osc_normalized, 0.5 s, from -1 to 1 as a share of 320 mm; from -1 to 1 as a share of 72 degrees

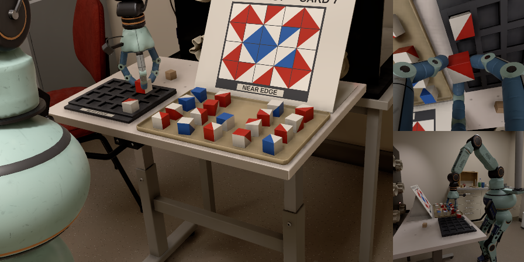R 465 107 806, 0 -1 -100, 71 71 -1, 35, tips 0 -24 147, 22 13 147, -23 14 147. Base. Camera -538 -780 1312, 72 52 -45, 55 -83 -9

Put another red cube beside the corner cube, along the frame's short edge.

[-0.006, 0.039, -0.026, 0.002, -0.001, -0.006, 0.72, 0.000, 0.000, 0.000, 0.000, 0.000, 0.000, 0.000, 0.000, 0.000, 0.000, 0.000, 0.000]
